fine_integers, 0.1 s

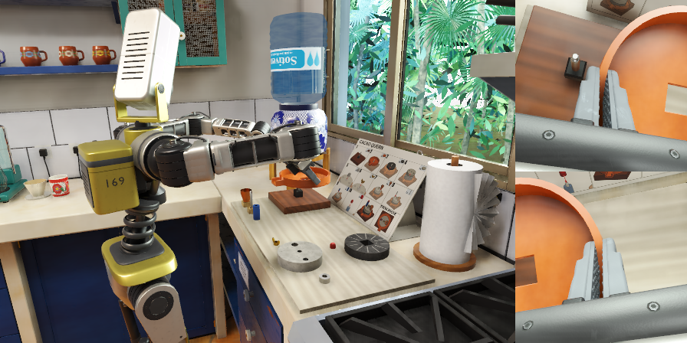R 575 -126 177, 61 -17 -77, -27 -96 1, 6. L 622 49 176, 62 -17 -77, -26 -97 0, 6. Base. Camera -221 -970 531, 53 81 -27, 83 -56 -4
57462,-12560,17689,28410,-3836,10255,552,62220,4945,17556,28444,-3744,10300,591,0,0,0

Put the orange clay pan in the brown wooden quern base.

58651,-10463,17685,28428,-3877,10368,0,63497,7102,17752,28410,-3899,10399,0,-2,5,5
